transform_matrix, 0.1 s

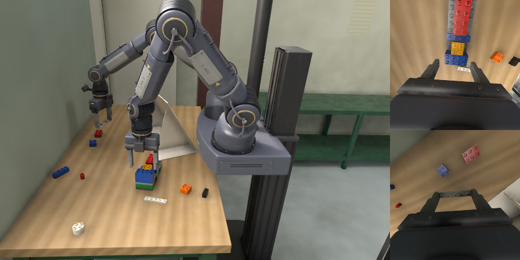R 602 -167 917, 0 0 -100, -39 -92 0, 79. L 383 171 902, 0 -1 -100, -99 15 0, 76. Base. Camera 272 997 1439, -7 -90 -43, -100 6 4
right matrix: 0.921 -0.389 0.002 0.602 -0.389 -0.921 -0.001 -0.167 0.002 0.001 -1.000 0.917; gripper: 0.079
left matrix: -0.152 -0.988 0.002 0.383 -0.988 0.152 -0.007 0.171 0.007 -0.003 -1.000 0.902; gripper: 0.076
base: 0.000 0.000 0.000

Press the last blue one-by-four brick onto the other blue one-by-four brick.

right matrix: 0.921 -0.389 0.002 0.602 -0.389 -0.921 -0.002 -0.167 0.002 0.001 -1.000 0.917; gripper: 0.069
left matrix: -0.048 -0.999 0.002 0.401 -0.999 0.047 -0.025 0.167 0.025 -0.003 -1.000 0.902
